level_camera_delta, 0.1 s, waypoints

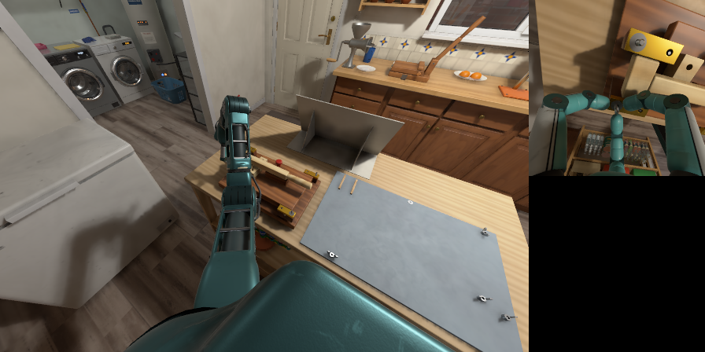R -129 477 528, 0 100 -1, 67 0 -74, 23, tips 0 -20 137, 17 10 136, -17 10 137. Base. Head -56 48. Camera 600, 0 74 67, 100 0 0

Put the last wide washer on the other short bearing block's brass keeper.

R500500500501501500500t500499500i500501500m500500500 B500500500 E504500
